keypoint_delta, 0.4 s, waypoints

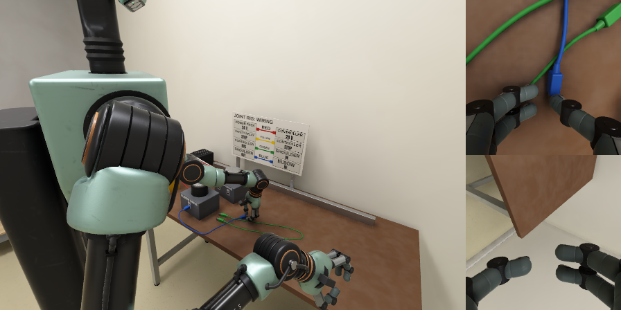R 271 481 379, 76 61 23, 45 -75 49, 23, tips 0 -20 129, 12 19 131, -12 20 131. L 94 690 911, -14 97 21, -50 -25 83, 12, tips 0 15 145, 12 -14 146, -12 -14 146. Base. Camera 717, 1 38 93, 100 -2 0

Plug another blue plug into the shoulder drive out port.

R501500501497504498502497502t500501500i500500500m500500500 L499504501504502493499499500t500500500i500500500m500500500 B500500500
